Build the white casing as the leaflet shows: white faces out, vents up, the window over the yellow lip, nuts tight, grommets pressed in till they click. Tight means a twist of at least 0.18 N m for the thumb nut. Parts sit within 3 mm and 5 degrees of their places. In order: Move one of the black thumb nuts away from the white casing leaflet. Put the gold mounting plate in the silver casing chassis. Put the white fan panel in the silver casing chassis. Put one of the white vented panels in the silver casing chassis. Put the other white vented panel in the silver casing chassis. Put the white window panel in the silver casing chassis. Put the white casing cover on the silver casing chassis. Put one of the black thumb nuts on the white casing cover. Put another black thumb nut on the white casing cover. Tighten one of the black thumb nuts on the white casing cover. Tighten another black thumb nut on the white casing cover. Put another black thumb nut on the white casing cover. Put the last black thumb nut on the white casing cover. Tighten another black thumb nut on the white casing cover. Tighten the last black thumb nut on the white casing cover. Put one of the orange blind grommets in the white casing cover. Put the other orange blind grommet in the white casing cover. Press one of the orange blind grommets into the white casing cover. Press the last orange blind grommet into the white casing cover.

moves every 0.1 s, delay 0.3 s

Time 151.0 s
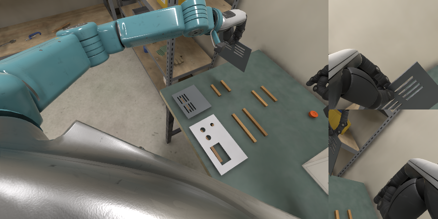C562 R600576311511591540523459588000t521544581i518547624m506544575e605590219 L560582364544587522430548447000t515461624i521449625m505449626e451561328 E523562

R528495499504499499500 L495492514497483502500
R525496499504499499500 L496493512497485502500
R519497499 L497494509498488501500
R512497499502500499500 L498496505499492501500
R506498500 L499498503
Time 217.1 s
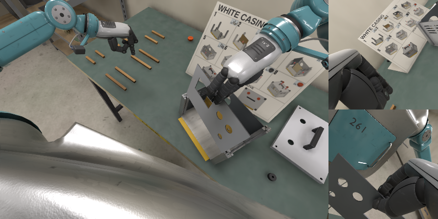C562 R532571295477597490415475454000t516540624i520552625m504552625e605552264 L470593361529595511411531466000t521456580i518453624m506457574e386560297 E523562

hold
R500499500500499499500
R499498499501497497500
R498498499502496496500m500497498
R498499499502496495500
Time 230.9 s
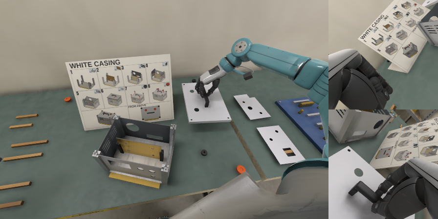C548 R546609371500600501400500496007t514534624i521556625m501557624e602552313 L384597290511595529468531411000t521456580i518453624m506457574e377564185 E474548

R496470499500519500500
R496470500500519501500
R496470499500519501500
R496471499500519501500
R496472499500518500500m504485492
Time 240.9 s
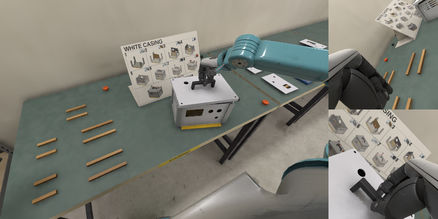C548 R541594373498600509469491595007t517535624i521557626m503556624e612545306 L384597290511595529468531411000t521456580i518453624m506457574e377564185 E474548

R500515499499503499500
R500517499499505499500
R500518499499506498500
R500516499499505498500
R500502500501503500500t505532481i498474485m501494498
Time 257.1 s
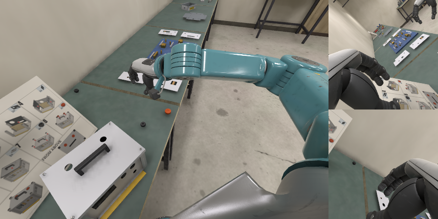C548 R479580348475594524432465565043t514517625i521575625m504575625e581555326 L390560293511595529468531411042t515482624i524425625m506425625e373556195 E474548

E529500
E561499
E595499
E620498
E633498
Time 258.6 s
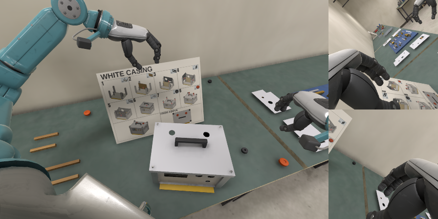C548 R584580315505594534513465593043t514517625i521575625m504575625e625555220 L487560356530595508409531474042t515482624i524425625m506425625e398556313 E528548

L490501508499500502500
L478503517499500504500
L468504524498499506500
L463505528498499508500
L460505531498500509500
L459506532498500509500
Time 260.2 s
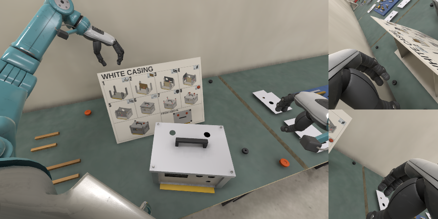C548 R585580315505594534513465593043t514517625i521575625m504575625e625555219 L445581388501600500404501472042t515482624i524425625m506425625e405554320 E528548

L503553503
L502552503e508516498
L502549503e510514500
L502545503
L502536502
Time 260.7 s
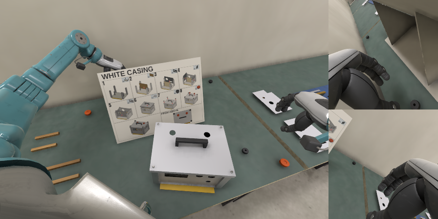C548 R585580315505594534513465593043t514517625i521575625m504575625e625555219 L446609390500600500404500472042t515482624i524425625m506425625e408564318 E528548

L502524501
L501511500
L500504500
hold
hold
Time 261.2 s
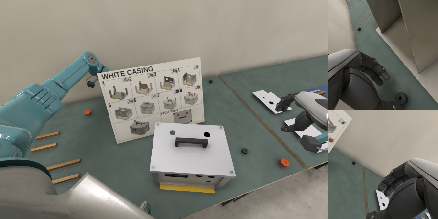C548 R585580315505594534514466593043t514517625i521575625m504575625e625555219 L447628391500600500404500471042t515482624i524425625m506425625e414571318 E528548

L500508500
L499517500
L499520500
L500517500t500497500i500502500m500502500
L500514500i499502500m500501500
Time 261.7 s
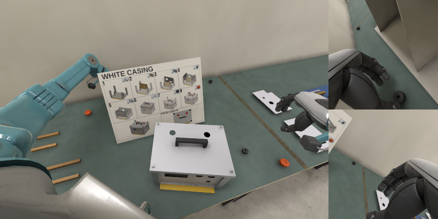C548 R585580315505594534513465593043t514517625i521575625m504575625e625555219 L447630391500600500404500471042t515482624i524425625m506425625e414571318 E528548

L500511500t500492499i499504500m500503500
L500507500t500499500i500501500m500501500
Lt500501500
hold
hold
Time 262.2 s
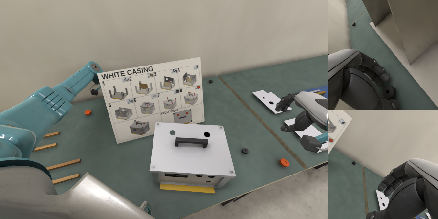C548 R585580315505594534513465593043t514517625i521575625m504575625e625555219 L447638391500600500404500471034t515477624i523428625m506427625e419574319 E528548

Lt500495500i500506500m500505500
Lt500489500i500511500m500511500
Lt500495499i500502499m500502499
Lt502481495i499509498m500508497
Lt500498500i500503500m500503500
Lt500504501i500498501m500498501
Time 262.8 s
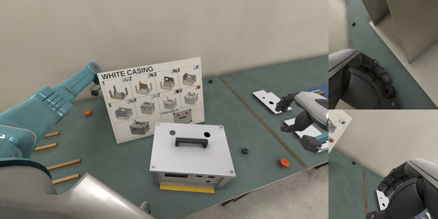C548 R585580315505594534513465593043t514517625i521575625m504575625e625555219 L447639391500600500404500471027t515474624i524433626m506432625e419574319 E528548

Lt501488496i499506498m500506498
Lt503469487i498513495m499513494
Lt505460480i497521492m499520491
Lm499521491
Lt504465482
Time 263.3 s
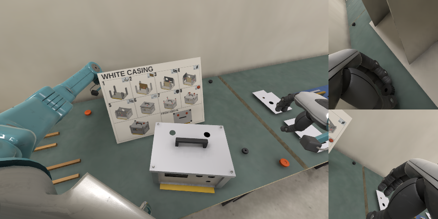C548 R585580315505594534513465593043t514517625i521575625m504575625e625555219 L447638391500600500404500471019t516469624i524435625m506434625e419574319 E528548

Lt503467483i497518493m500519491
Lt503470486i497516494m501517492
Ri500502500 Lt502472488i497514495m500515494
Rt501494501i501509502m500505501
Rt501483501i502520502m501515502 Lt502472487m499515493
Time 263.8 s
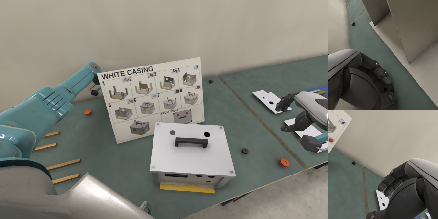C548 R585580315505594534513465593043t514517625i521575625m504575625e625555219 L446639391500600500404500471014t516466623i524438625m505436625e419574319 E528548

Rt501475499i502522500m501525501 Lm500516493
Rt500477497i502520496m502525499
Ri501511497
hold
hold
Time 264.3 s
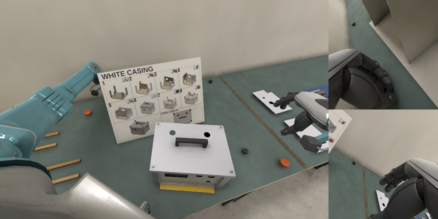C548 R585580315505594534513465593076t515502626i523595627m505590627e625555219 L447639391500600500404500471015t516466623i523437625m506435625e419574319 E528548

hold
L500487500t501475489i498513495m500514494
L500473500t501478491i498512496m500512494
L499460500t500481493i499510497m500512495
L499454499t500482493i499509497m500511495
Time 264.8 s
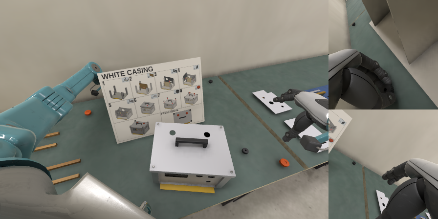C548 R585580315505594534513465593096t515488623i524605624m506606625e625555219 L447639391500600500404500471015t516466623i523437625m506435625e419574319 E528548

L499450499t500483494m500510496
L498449499i498508498
L497448499t501482494
R500502500 L497449499t502481493i498508497m499511495e491479503
R500507501498500500500 L497449498
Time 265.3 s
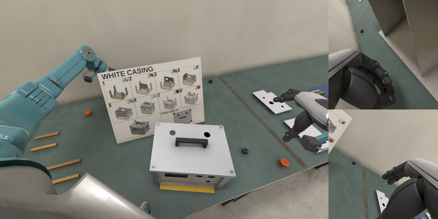C548 R585580315505594534513465593096t515488623i524606624m506606625e625555219 L446618391500600500404500471015t515467623i524438625m506435625e410568318 E528548

R499515502497500500500 L497449497
R499527503494500501500 L497450495t502477491i499510497m500512495
R499538504492500502500t500507501i500497501m500497500 L497452493t502474490i499512497m500513495
R498546505490500502500t500513501i500492501m500492500 L497458492t502474489i498512496m500514494
R498549506490500501500t500515501i500489501m500488500 L498465491t502474489i498512496
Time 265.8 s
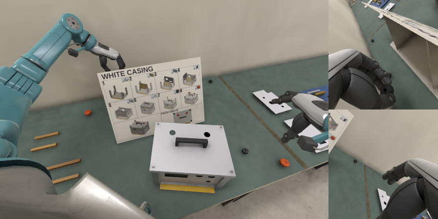C548 R584583315505595532513468594096t515488623i524606624m506606625e624556220 L445591390500600500404500471016t515467623i523438624m505436624e406558319 E528548

R498550506490500501500t500513500i500489500m500488500e491513513 L498471491t502476490i498511496m500514494
R498550506490500501500t500512500i500490500m500488500 L498474491t502478492m500513495
R498548506490500502500t500514500i500489500m500488500 L499476492t502479492i498510497m500512495
R499544505491500502500t500508500i500489500m500488500 L499479493t501480493i499509497
R501533504493500501500t500505500i500490500m500489500 L499484494t501482494i499508498m499511496
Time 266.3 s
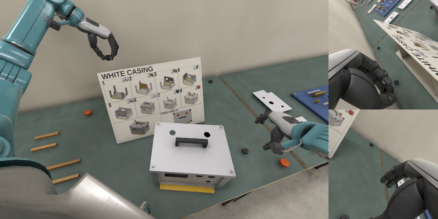C548 R584607317503599515514485598075t515504624i524594626m506594625e620564225 L443570386500600500404500471015t515467623i524438625m506435625e404551320 E528548

R502522503495500500500t500503500i500496500m500495500 L500490496t501483494
R501510502498500500500i500495500m500496500 L500495498t501483494i498507497m499510496
Ri500497500 Lt501484495i498506498
R500500500t501513498i500491499m500492498 Lt501485495
Rt500502500i500497500m500498500 Lt501482494i499508498
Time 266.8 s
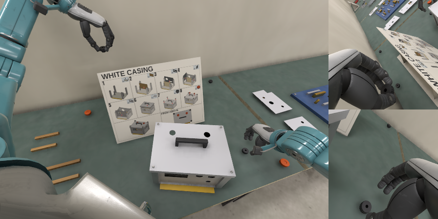C548 R583627319500600500514500599047t515516624i524579626m506578625e615570231 L443560382500600500404500471016t515468624i524438625m506435625e404547320 E528548

R500501500t500498500i500501500m500501500 Lt502481493i499509497m500511496
R500509501 Lt502480493
R501517501 Lt502481493
R501520501
R501518501t500502500i500498500m500498500
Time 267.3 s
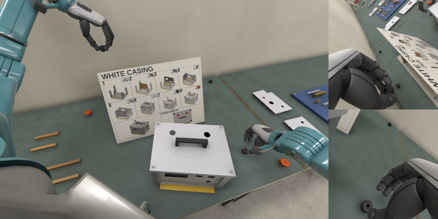C548 R583628319500600500514500599037t515521624i524573626m506574625e615571231 L443560382500600500404500471016t515468624i524438625m506436625e404547320 E528548

R500515500t500506499i500496499
R500511500t500502500i500498500e498502501
R500506500t500507499i500496499m500497499
Rt501515497i499492499m500493498
Rt500498500i500501500m500500501
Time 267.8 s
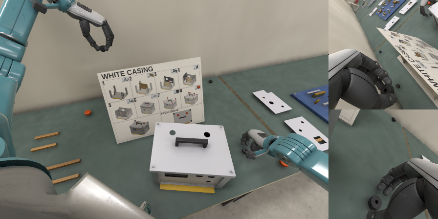C548 R584637320500600500514500599038t515520624i524574625m506574625e613575231 L443560382500600500404500471015t515467624i524438625m506436625e404547320 E528548

Rt500494501
hold
Rt500503501i500495500m500495500
Rt500509501i500489501
Rt500505500i500490500m500494499
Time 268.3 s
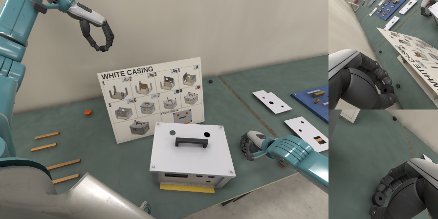C548 R584638320500600500514500599032t515525623i523571625m506571625e612575232 L443560382500600500404500471015t515467624i524438625m506436625e404547320 E528548

Rt500505500i500495500m500495500
Rt499500500m500495500
Rt501511497i499493498m500496499
Rt502522492i498488496m500493496
hold
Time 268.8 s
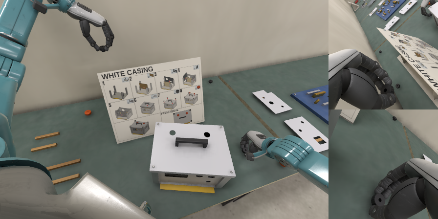C548 R584638320500600500514500599022t515528625i524563626m506565625e613575232 L443560382500600500404500471015t515467624i524438625m506436625e404547320 E528548

Rt502519494i498488496m499493497
Rt502517495
hold
Rt503516495i499489497
hold
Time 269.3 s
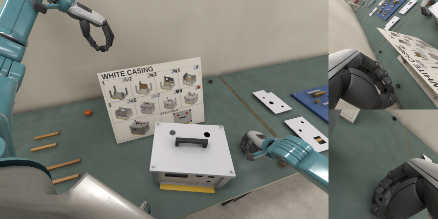C548 R584638320500600500514500599017t515531624i524563626m506564624e612575232 L443560382500600500404500471015t515467624i524438625m506436625e404547320 E528548

R500495500m500494498
R500483500
R499471498t503515496i498490497 L502500499
R496463494 L506500497
R492464485 L515500492
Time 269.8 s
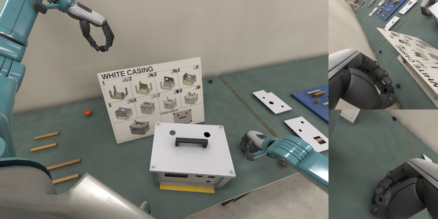C548 R584638320500600500514500599017t515531624i525562626m506563624e613574232 L443560382500600500404500471015t515467624i524438625m506436625e404547320 E528548

R485474472e511490486 L528499484
R481486463e510495482 L537499479
R480494462e507500482 L538500479e500504500
R482498467t503514496i498491497m500495498e505502484 L533501483
R487500475t503513496m500496498 L524500488
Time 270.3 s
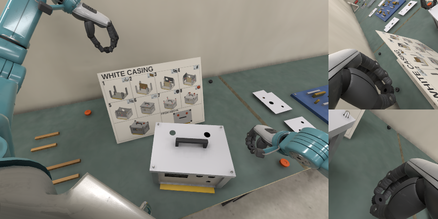C548 R580622313500600500514500599017t515530624i524562626m506563625e618568228 L449560379500600500404500471015t515467624i524438625m506436625e403549319 E528548

R492500485 L515500492
R496500494t502513496 L507500496
Rt502515496
hold
Rt503516495i498490496m500495498
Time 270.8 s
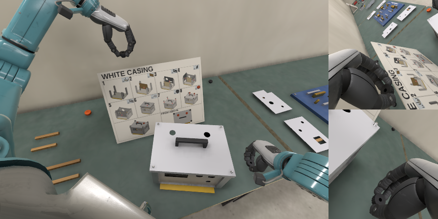C548 R572620298500600500515500599017t515530624i524562626m506563624e620569221 L464560371500600500404500471015t515467624i524438625m506436625e404550320 E528548

R500498500 L499498500
R500492500i498490497e495504494 L499492500e502496500
R500484500t503517495i498489497m500494498e490503490 L500484500e504489500
R500477499t503518494m500493498e489497490 L500477499e505483500
R500473499e490494492 L500473499e506480501
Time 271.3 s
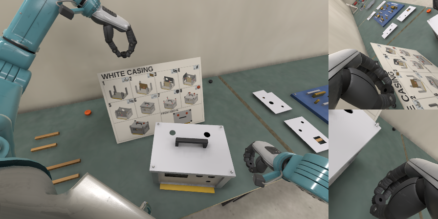C548 R572620298500600500514500599017t515530624i524562625m506563624e620569221 L465559370500600500404500471015t515467624i524438625m506436625e404550320 E528548

R500473500t503517495m500494498e490493494 L500473500e506480501
R500477501t503516495e491490495 L500476501e505481501
R500479501t503514496i498490497m500495498e492489495 L500479500e504481499
R500479500e491489495 L500480500e503481499
R500481500t502513496i498491497e490491494 L500481500e503481499
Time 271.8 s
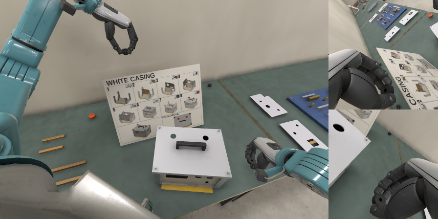C548 R573618300500600500514500599017t515531624i524562626m506564625e616578219 L466558373500600500404500471015t515467624i524438625m506436625e409552323 E528548

R500486500m499496499e488493493 L500486501e502484498
Rt502512497e489501495 L501493501
hold
Rm500496498
Ri499493498
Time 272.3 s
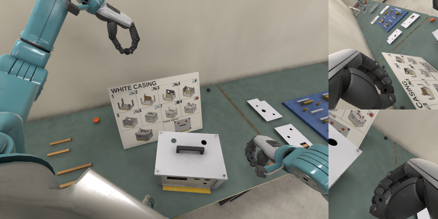C548 R574619302500600500514500599017t515530624i524562626m506564625e612584219 L467559375500600500404500471015t515467624i524438625m506436625e412554324 E528548

hold
hold
Rt500510497i499494498 L500500500 B501497506
B502492517
B504486530
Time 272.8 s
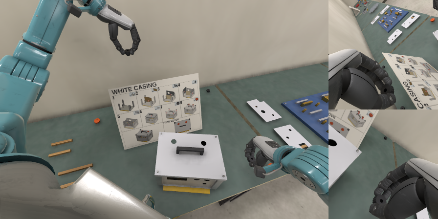C548 R574620302500600500514500599016t517531624i523560625m506564625e610586218 L467560375500600500404500471015t515467624i524438625m506436625e412554324 E528548

B507480543
Rt500511497 Lt501482494i499508498m500512495 B509475554
B510471562
Rt501512497 B511468568
B512466573
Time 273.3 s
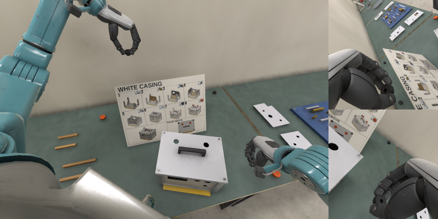C548 R574620303500600500514500599016t516531624i523560625m506564625e611586218 L467560375500600500404500471015t515467624i524438625m506436625e412555325 E528548

Lt501483494i498506497m500511495 B513465576
Lt501484495i498506498m500510496 B513466575
Rt501510497 B513467572
Lt501482494i499507498m499511495 B512469567
Rt500509497i499495498 B510472560
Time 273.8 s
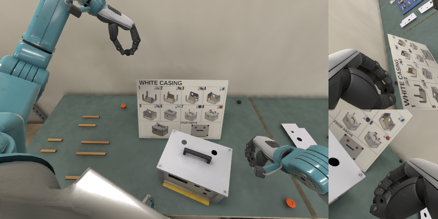C548 R574620303500600500514500599016t516531624i523560625m506564625e610586218 L467560375500600500404500471016t515468624i524438625m506436625e412555325 E528548

B508477551
Rt501511497 B506482540
Rt501514496i499493498m500494498 B504487528
Rt502517495i499492498m500493498 B502493515
Rm500492497
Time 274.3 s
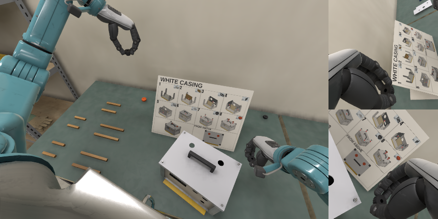C548 R574620303500600500514500599016t515531624i523560625m506564625e610586218 L467560375500600500404500471016t515468624i524438625m506436624e412555325 E528548

Rt501516495i499491497
Rt501514496i499492497m500492497
Rt501512497m500494498
Rt501511497i498494498
Rt501511497i499495498m500495498
